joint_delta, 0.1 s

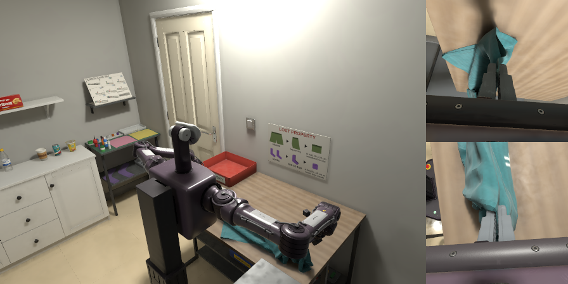R joints 100 92 -111 98 -69 33 17, 392 -391 136, 9 58 -81, 99 -15 0, 3. L joints 108 81 -124 121 -49 19 49, 397 211 137, 7 -58 -81, 99 13 0, 3. Torso joints 740. Base. Camera -578 -884 1100, 63 68 -39, 71 -70 -7

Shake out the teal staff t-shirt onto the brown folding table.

R510505509505481500501497 L505506513507485505505502 T482 B500500500
